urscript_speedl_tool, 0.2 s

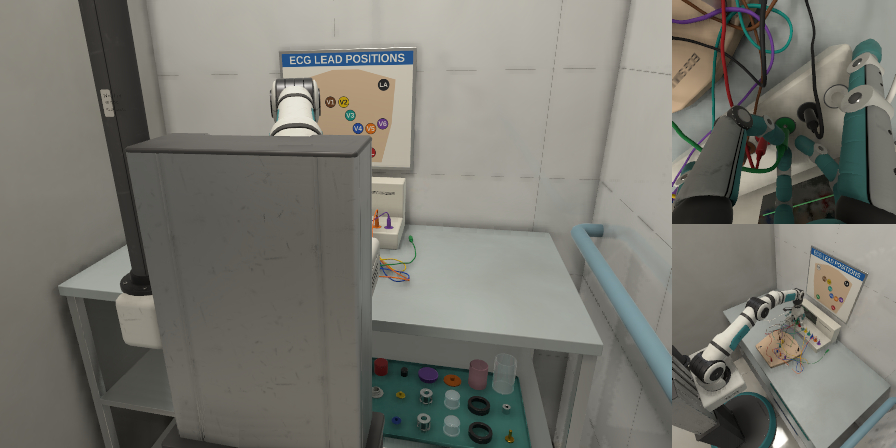R -103 490 1394, 6 100 -1, 23 0 97, 16, tips 0 -13 130, 105 -34 136, 13 18 142, -7 10 130, -111 -36 129. Base. Camera 570, -1 35 94, 100 3 0

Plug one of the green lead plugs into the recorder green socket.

speedl(in_tool([0.000, 0.000, 0.000, 0.00, 0.00, 0.00]), a=5)
rq_move(254)
set_thumb([0.000, 0.000, 0.000])
set_index([0.000, 0.000, 0.000])
set_middle([0.000, 0.000, 0.000])
set_ring([0.000, 0.000, 0.000])
set_little([0.000, 0.000, 0.000])
set_base([0.000, 0.000, 0.00])
